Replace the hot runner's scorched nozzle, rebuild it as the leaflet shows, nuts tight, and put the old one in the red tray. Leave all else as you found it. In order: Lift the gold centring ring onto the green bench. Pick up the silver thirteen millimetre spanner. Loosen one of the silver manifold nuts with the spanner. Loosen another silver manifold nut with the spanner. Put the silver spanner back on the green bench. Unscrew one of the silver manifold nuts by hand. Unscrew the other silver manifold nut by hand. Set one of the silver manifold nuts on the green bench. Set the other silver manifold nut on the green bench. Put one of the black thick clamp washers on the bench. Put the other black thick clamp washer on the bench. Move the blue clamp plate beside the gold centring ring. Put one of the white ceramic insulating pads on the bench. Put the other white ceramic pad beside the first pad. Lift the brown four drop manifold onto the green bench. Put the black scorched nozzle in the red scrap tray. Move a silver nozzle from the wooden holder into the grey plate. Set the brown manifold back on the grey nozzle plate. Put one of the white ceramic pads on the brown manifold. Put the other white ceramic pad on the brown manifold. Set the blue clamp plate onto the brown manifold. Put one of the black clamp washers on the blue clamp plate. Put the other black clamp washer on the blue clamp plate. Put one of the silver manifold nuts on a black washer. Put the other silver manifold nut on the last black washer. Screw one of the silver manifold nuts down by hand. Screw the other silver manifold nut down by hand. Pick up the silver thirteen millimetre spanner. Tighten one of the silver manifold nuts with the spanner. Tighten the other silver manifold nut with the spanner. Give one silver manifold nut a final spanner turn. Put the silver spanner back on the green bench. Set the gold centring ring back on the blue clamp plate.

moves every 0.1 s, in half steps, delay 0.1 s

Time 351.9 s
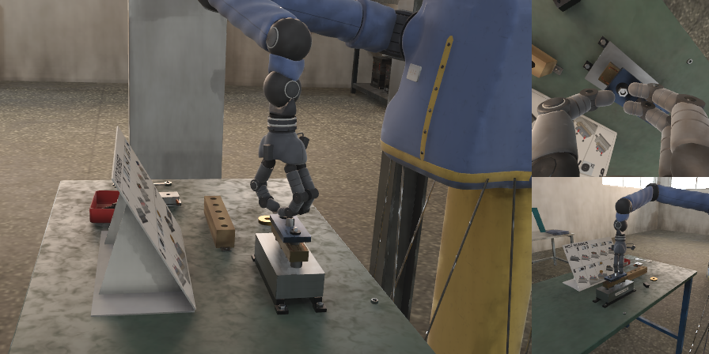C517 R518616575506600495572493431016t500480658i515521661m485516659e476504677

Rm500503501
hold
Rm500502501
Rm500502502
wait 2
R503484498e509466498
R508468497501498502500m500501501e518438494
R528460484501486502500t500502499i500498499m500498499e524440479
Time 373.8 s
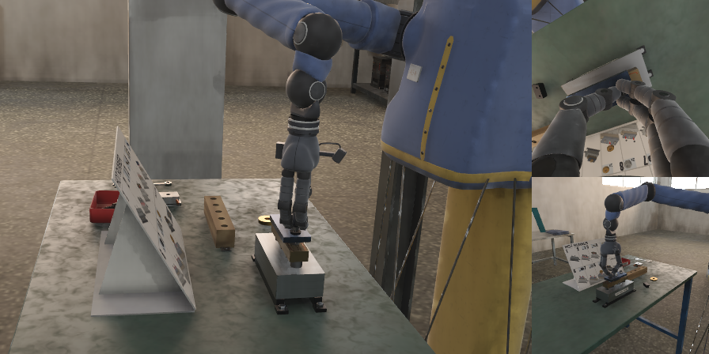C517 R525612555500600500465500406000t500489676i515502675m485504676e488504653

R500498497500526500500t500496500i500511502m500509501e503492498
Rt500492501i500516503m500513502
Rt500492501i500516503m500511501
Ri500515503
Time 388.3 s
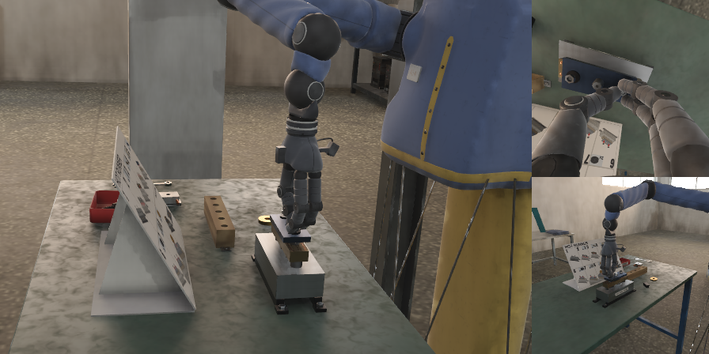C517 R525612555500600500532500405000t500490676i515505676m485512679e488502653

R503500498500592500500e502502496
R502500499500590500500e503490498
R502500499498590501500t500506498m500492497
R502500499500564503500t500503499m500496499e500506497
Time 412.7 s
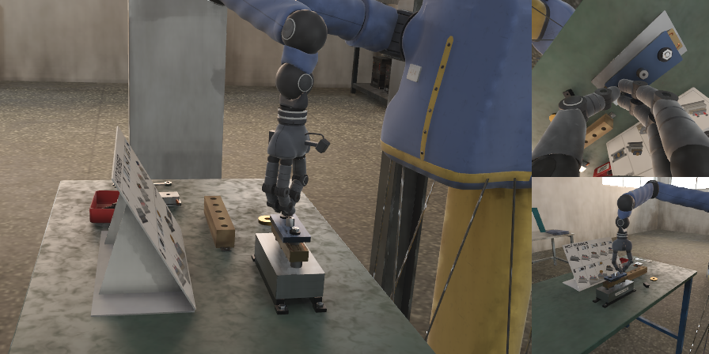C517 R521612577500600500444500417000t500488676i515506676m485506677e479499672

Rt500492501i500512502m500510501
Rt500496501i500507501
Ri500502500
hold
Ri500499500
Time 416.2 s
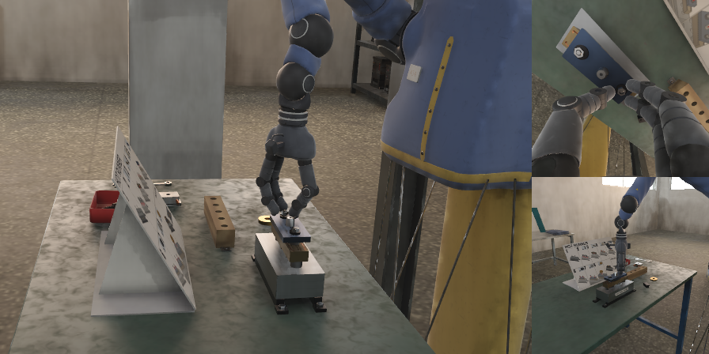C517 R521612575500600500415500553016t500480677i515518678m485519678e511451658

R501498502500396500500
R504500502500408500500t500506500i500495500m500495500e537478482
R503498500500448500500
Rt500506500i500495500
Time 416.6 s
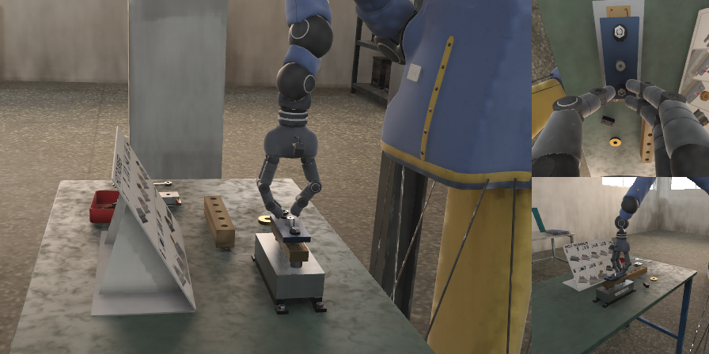C517 R521612576500600500401500483014t500481677i515518678m485518678e520445654

Rt500506500i500495500m500495500
Rt500501500i500495500m500495500
Ri500494500m500495500
R502498499500516500500t500500499m500495500
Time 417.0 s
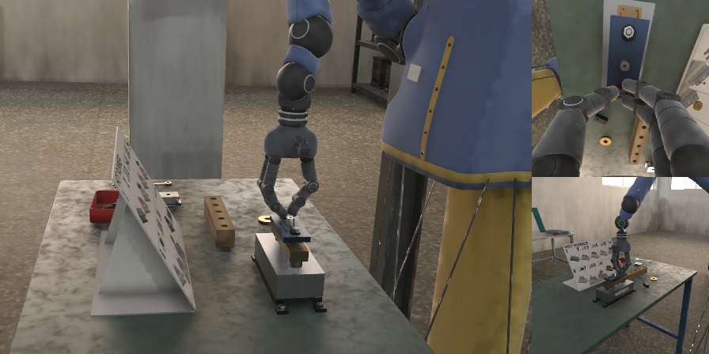C517 R521612576500600500403500476003t500486678i515511678m485512678e521444653

R502498499500558500500t500506498i500498499m500499499
R502500499500592500500t500510497i500497498m500497498
R502500499500604500500t500512496i500495497m500495497e455534517
R502498499498604501500i500494497
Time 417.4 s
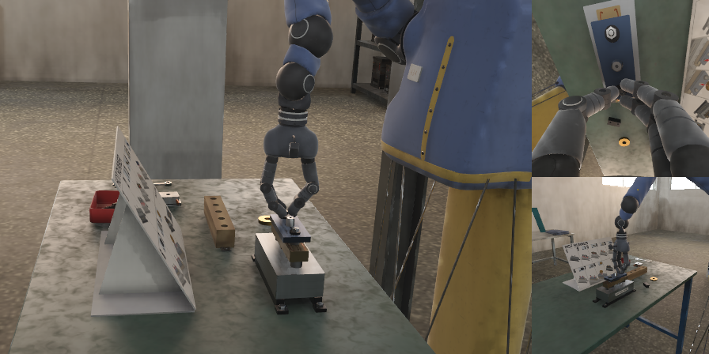C517 R521612576500600500401500512000t500487677i515509678m485510678e516448656

R502498499498604501500
R500500500500604500500i500493497e458538514
R500500500502604499500i500494497
R500500500500602500500
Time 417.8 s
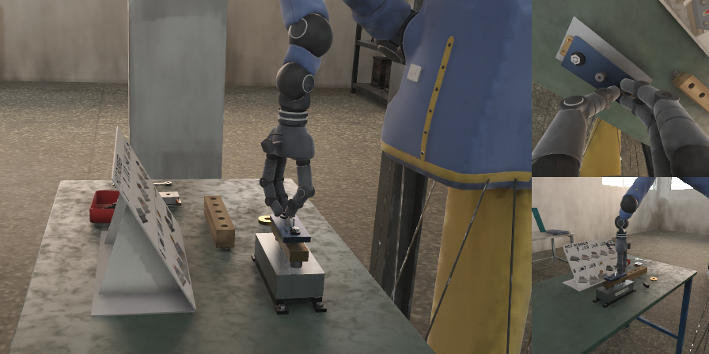C517 R521612575500600500437500577000t500487677i515509678m485510678e507454660

R500500500500602500500e462542513
R500500500500604500500
R501500502500606500500e467542513
R501500502500604500500
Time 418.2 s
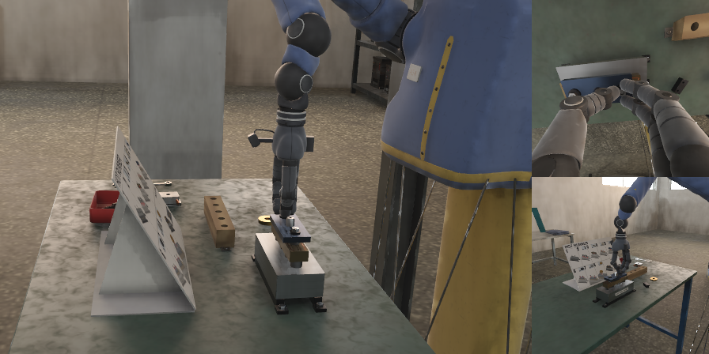C517 R520612575500600500506500600000t500488677i515508677m485511678e500462663

R501500502500604500500
R501500502500602500500e470540510
R504500502500602500500
R504500502500604500500e474540509
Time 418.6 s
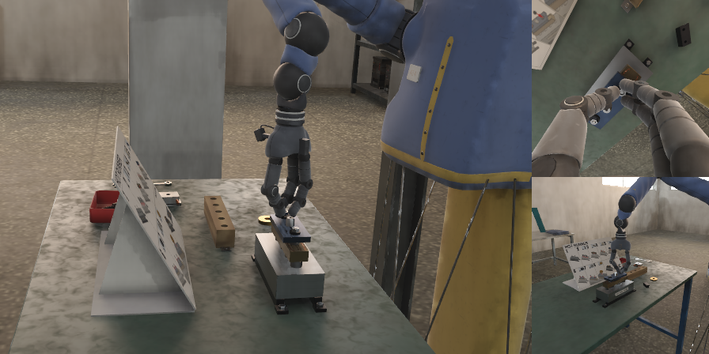C517 R520612575500600500567500574000t500488677i515508677m485512678e493470666

R504500502500604500500
R505500504502604499500t500507497i500499500m500496498
R505500504502602499500t500504498i500502501m500498499e479540506
R505502504500604500500
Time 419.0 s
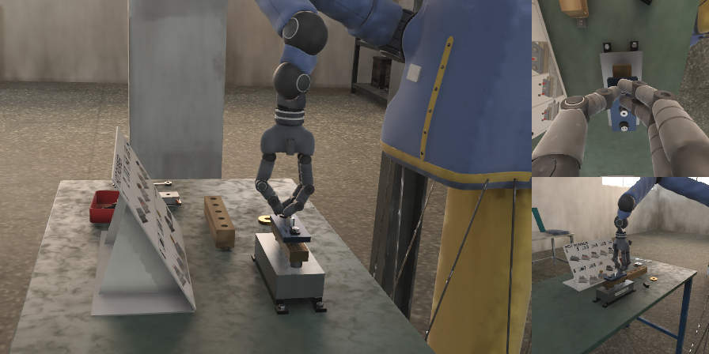C517 R519612575500600500600500509000t500489677i515505676m485509677e488478669

R507502502500602500500e484538502
R508502501500602500500
R507502500502600499500
R507502500502598499500e486538501
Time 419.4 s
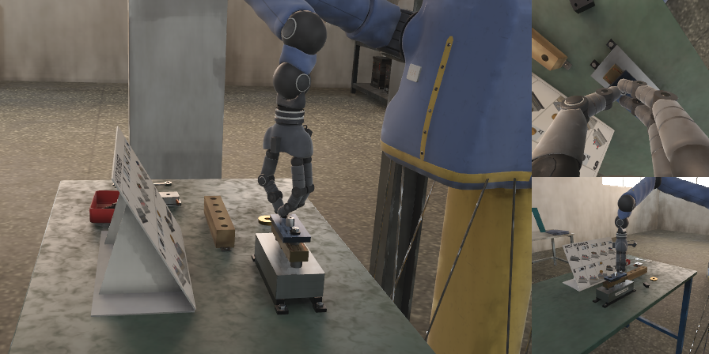C517 R519612576500600499573500431000t500489676i515505676m485509677e484485671

R506500498500598500500
R508500497500598500500e488534501
R508502497500598500500t500504498i500501501e490534500
R506502495500598500500e490534500
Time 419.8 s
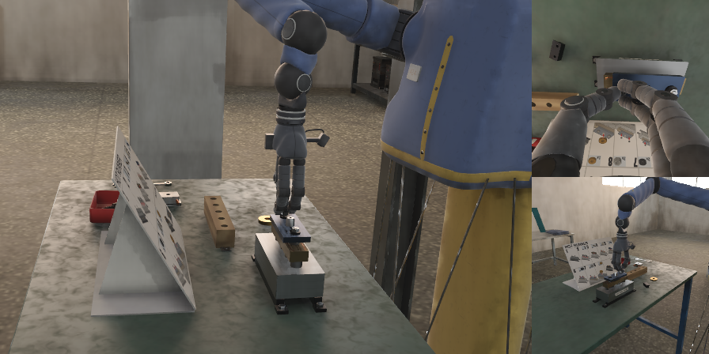C517 R520612577500600500509500400000t500490676i515505676m485508677e481492672

R505502494500600500500e490534500
R504500495500574500500t500502499i500503501m500501500e494520499
R502500496500534500500t500497500i500508502m500505501e502496499
Rt500492500i500513502m500510501
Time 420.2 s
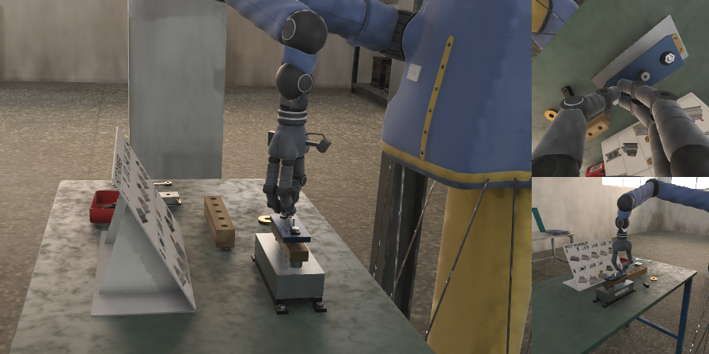C517 R521612577500600500447500415000t500489676i515504676m485508676e480497672

Rt500492500i500513502m500510501
R502498499t500493501i500512502
Rt500497501i500505501
Ri500501500
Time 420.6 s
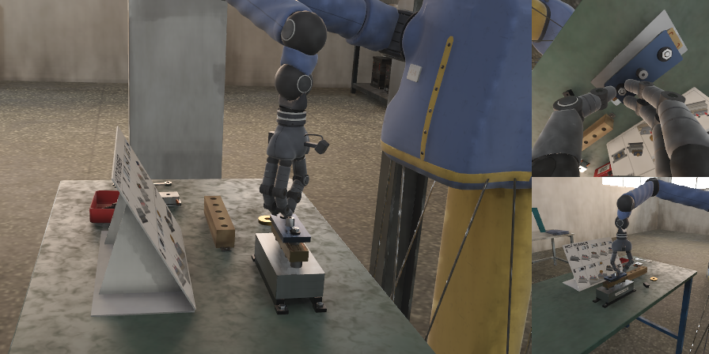C517 R520612576501600500444500417014t500481676i515517678m485518678e480496672

hold
hold
hold
R503498498500494500500
R502498499500460500500e504486499
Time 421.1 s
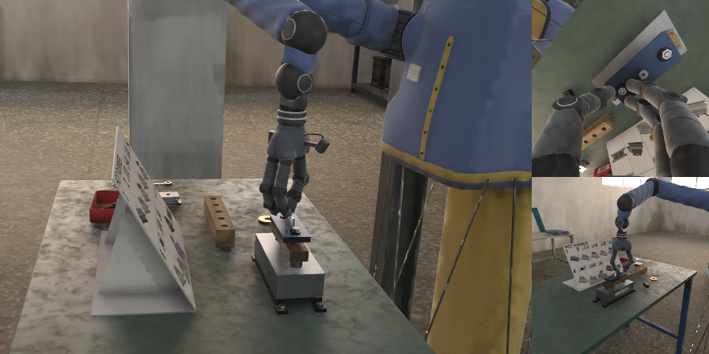C517 R521612576500600500444500417016t500480677i515519678m485519678e480496672

R502500499500424503500
R502498499500404503500
R502498499500402500500e510474497
R500496500500400500500
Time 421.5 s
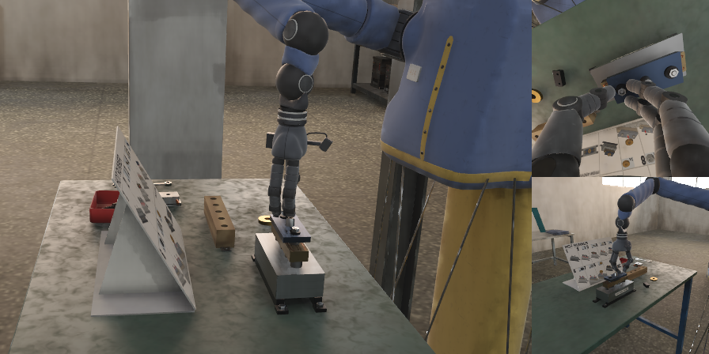C517 R520612576500600500486500401016t500480677i515519678m485519678e482491671

R500498500500402500500e513466498
R500498500500402500500
R500498497500398500500
R502498496500396500500e517470490
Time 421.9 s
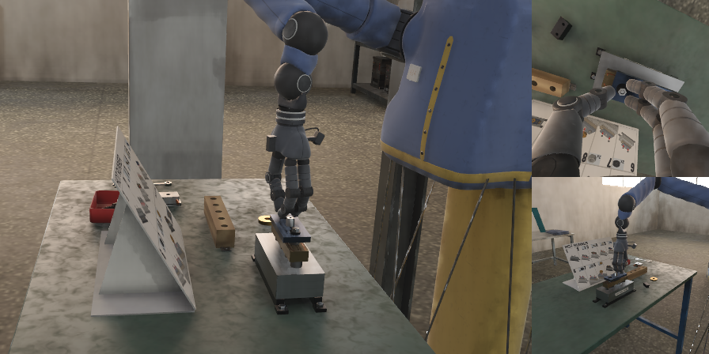C517 R520612576500600500554500416016t500480677i515519678m485519678e485484671

R500498497501398502500
R502496496501396502500
R503498498500396500500e520468490
R503498498500398500500
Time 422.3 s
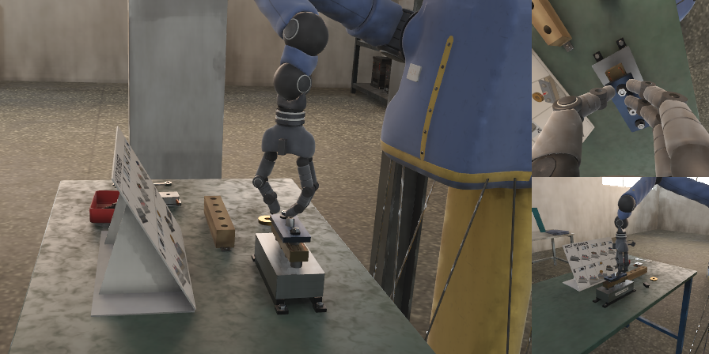C517 R520612576500600500597500477016t500480677i515519678m485519678e489477668

R503498498500396500500e524464489
R503498498500398500500
R503496498498398501500
R503498498500396500500e528466487
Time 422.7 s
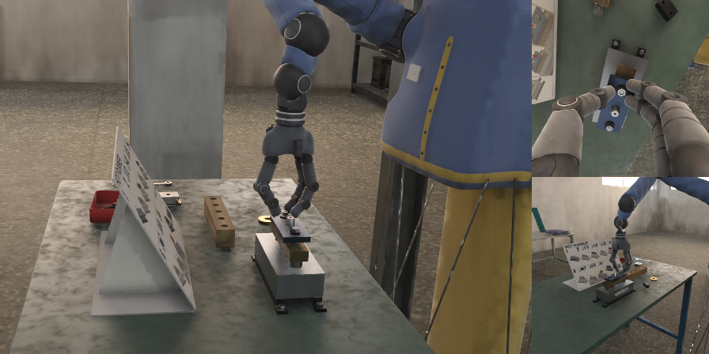C517 R520612576500600500591500541016t500480677i515519678m485519678e494469666

R506498498500396500500
R506496498500396500500
R504498499500398500500e532466483
R504498499500398500500
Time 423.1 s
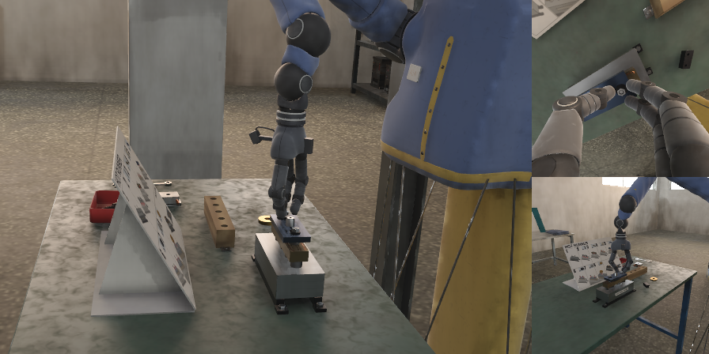C517 R520612575500600500529500596016t500480677i515519678m485519678e500461663

R506498498498398501500
R504496499498398501500e535470483
R503498500500396500500
R503496500500394500500e541468481
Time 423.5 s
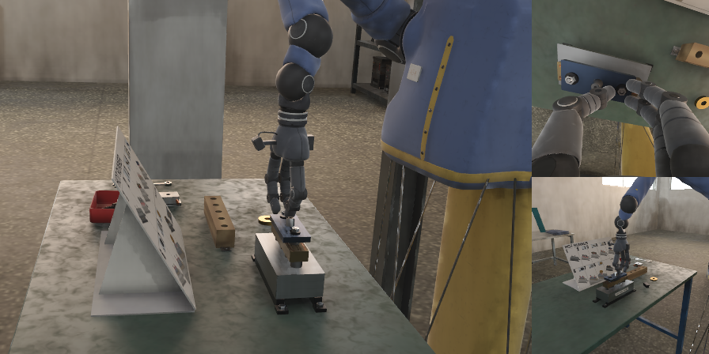C517 R521612575500600500456500590016t500480677i515519678m485519678e508453659

R504498502500392500500
R504498502500392500500
R504498502500392500500e543474477
R501498502500392500500t500502499
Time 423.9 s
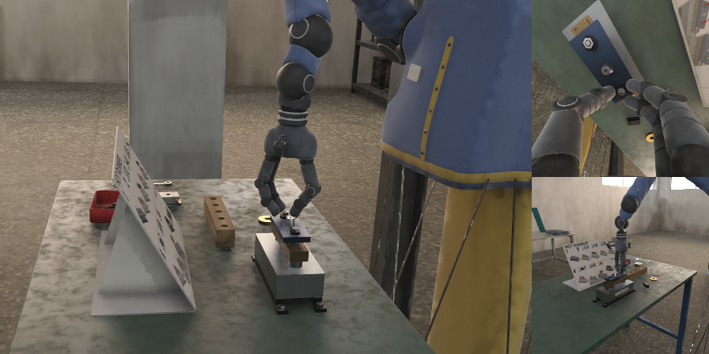C517 R521612575500600500409500541016t500480677i515519678m485519678e518446655

R501498502500418500500t500506499i500496500m500496500
R503498500500462500500t500505500
Rt500504500i500496500m500496500
Rt500504500i500496500m500496500
